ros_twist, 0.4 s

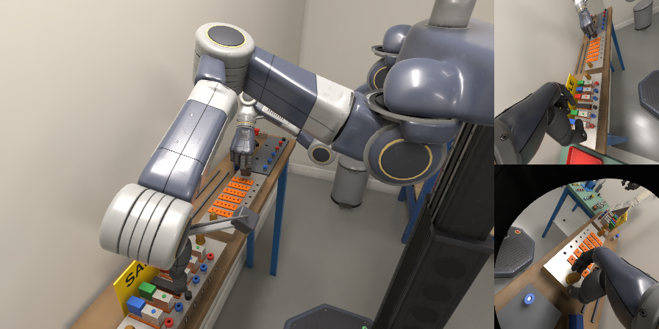R 455 -134 42, 0 0 -100, -23 97 0, 30, tips 15 24 124, 23 69 125, 6 69 126, -9 40 66, -22 39 60. L 368 397 177, 0 0 -100, -58 82 0, 18, tips 17 -23 106, 17 -70 107, 6 -44 74, -10 -40 66, -21 -39 60. Base. Camera 156 661 581, 30 -80 -52, -93 -36 2

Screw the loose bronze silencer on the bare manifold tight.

right_twist: {linear: {x: 0.000, y: -0.004, z: -0.002}, angular: {x: -0.01, y: 0.01, z: 0.67}}
right_gripper: {position: 0.029}
right_thumb: {thumb_x: 0.000, thumb_y: 0.000, thumb_z: 0.000}
right_index: {index_x: 0.000, index_y: 0.000, index_z: 0.000}
right_middle: {middle_x: 0.000, middle_y: 0.000, middle_z: 0.000}
right_ring: {ring_x: 0.000, ring_y: 0.000, ring_z: 0.000}
right_little: {little_x: 0.000, little_y: 0.000, little_z: 0.000}
left_twist: {linear: {x: 0.000, y: -0.001, z: 0.000}, angular: {x: 0.00, y: 0.00, z: 0.00}}
left_gripper: {position: 0.019}
left_thumb: {thumb_x: 0.000, thumb_y: 0.000, thumb_z: 0.000}
left_index: {index_x: 0.000, index_y: 0.000, index_z: 0.000}
left_middle: {middle_x: 0.000, middle_y: 0.000, middle_z: 0.000}
left_ring: {ring_x: 0.000, ring_y: 0.000, ring_z: 0.000}
left_little: {little_x: 0.000, little_y: 0.000, little_z: 0.000}
cmd_vel: {linear: {x: 0.000, y: 0.000}, angular: {z: 0.000}}
